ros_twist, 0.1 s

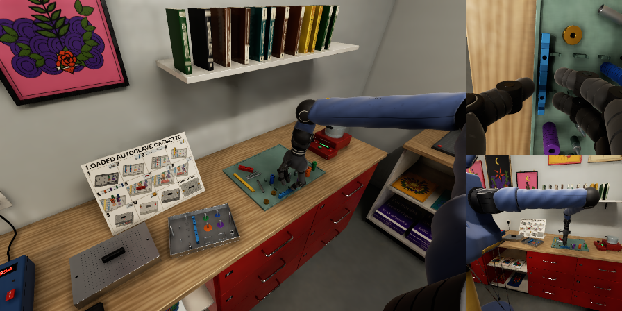R 683 -582 75, 4 1 -100, 98 20 4, 20, tips 0 -22 177, 15 20 178, -15 20 178. Base. Camera 135 -46 759, 74 -34 -59, -42 -91 0

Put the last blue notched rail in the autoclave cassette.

twist: {linear: {x: 0.005, y: -0.005, z: -0.043}, angular: {x: 0.00, y: 0.00, z: 0.00}}
gripper: {position: 0.020}
thumb: {thumb_x: 0.000, thumb_y: 0.000, thumb_z: 0.000}
index: {index_x: 0.000, index_y: 0.000, index_z: 0.000}
middle: {middle_x: 0.000, middle_y: 0.000, middle_z: 0.000}
cmd_vel: {linear: {x: 0.000, y: 0.000}, angular: {z: 0.00}}
